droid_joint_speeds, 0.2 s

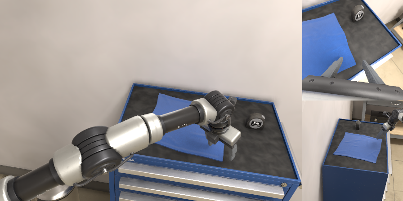R joints -24 59 25 35 -16 65 -15, 664 440 1008, 25 32 -91, 78 -62 0, 79. Torso joints 143. Camera 473 -273 1721, -8 79 -60, 99 15 6

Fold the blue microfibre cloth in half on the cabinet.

[0.01, 0.00, 0.00, 0.06, 0.00, -0.05, 0.00, 0.67, 0.000]
